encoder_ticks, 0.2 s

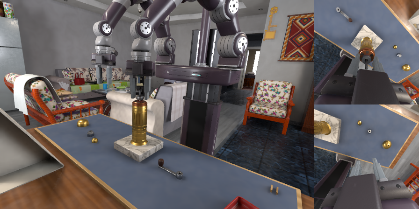R joints 9 21 28 95 1 36 -39, 444 -236 252, 0 0 -100, 49 -87 0, 36. L joints -25 32 28 78 -1 42 53, 467 12 227, 0 0 -100, 45 -89 0, 40. Torso joints 800. Base. Camera 894 413 344, -78 -58 -25, -61 79 5
2150,2284,2368,3126,2057,2461,1607,36,1763,2415,2362,2934,2038,2529,2646,40,800,0,0,2048

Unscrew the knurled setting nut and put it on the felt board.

2150,2284,2368,3126,2057,2461,1607,36,1763,2417,2361,2933,2041,2529,2320,40,800,0,0,2048
